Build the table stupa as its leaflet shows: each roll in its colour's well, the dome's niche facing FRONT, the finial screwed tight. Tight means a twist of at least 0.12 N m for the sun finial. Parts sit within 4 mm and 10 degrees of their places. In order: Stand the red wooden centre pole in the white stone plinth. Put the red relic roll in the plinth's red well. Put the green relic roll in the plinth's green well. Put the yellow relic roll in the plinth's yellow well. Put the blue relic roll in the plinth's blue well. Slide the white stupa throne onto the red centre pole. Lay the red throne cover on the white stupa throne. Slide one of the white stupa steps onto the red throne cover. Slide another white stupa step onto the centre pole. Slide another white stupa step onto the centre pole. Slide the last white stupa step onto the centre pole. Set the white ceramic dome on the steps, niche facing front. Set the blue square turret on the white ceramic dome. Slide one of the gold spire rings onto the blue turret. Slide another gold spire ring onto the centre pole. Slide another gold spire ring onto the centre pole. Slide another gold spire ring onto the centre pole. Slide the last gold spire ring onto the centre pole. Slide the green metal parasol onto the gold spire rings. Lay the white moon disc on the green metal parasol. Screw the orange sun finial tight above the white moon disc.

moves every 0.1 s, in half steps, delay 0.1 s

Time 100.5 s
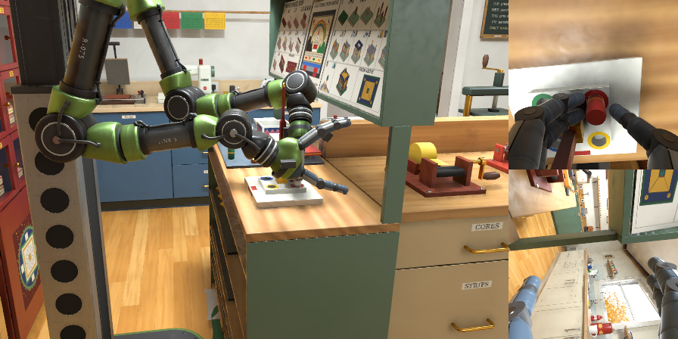C516 R548557477600495501495400500126t500425646i512574647m488574647e405546476 L529586527497600501500501400029t500528645i512482647m488483646e452546573

Lt500496500
hold
hold
hold
L506476498
L513454500500498500500
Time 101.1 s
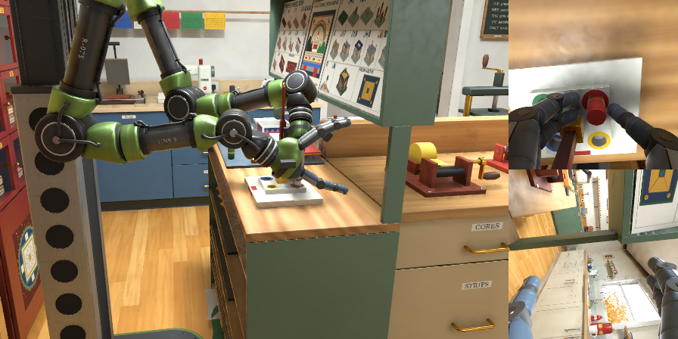C516 R548557477600495501495400500126t500425646i512574647m488574647e405545476 L530586527497600501500501400034t500526645i512475647m488475646e452546573

L513436520500496500500
L505432546501490502500
L489438581500478503500
L473444606499466506500
L455456623499458506500
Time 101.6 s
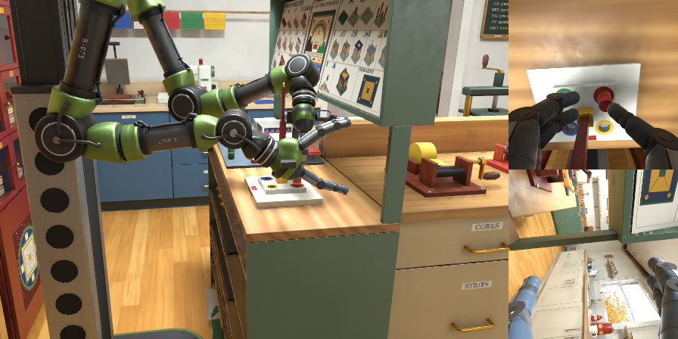C516 R548557477600495501495400500126t500425646i512574647m488574647e405545476 L532574533496600501505501400034t500526645i512475647m488475646e454545574

L442460625499456506500
L427464619498454507500
L413466610498452507500
L401470601498452507500
L394474599498452507500
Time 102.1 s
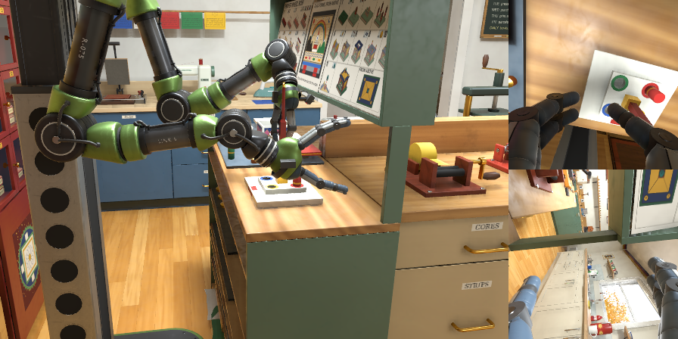C516 R548557477600495501495400500126t500425646i512574647m488574647e405545476 L520566558493600497536499407034t500526645i512475647m488475646e441550583

L396486600498452507500
L399500605498452507500
L406518607498452507500
L413532607498454507500
L423546607496454505500
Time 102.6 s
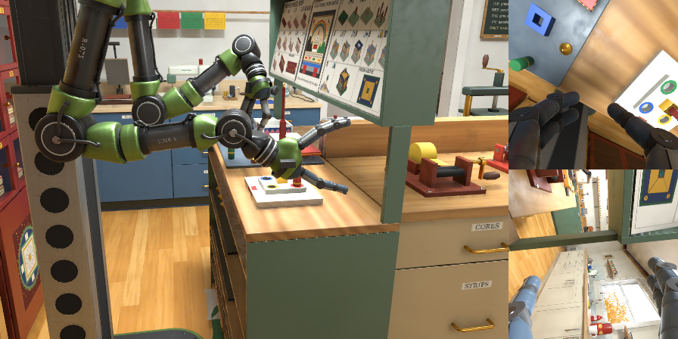C516 R548557477600495501495400500126t500425646i512574647m488574647e405546476 L500564580491599491566499425034t500526645i512475647m488475646e420552585

L432556608498456504500
L441560601498462504500
L451558591500472503500
L464548571501484502500
L473538554501492502500
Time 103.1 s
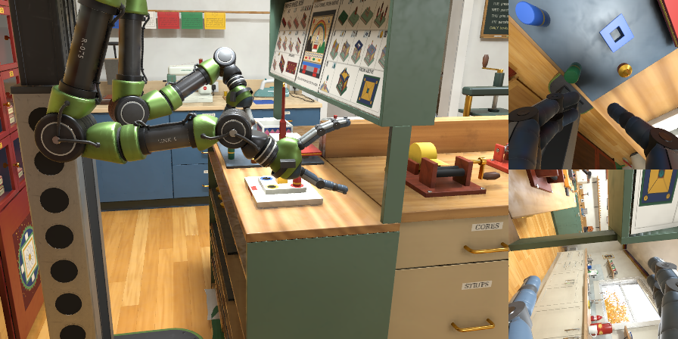C516 R548557477600495501495400500126t500425646i512574647m488574647e405546476 L486574601491598485585499447034t500526645i512475647m488475646e408551577

L484524532
hold
hold
hold
hold
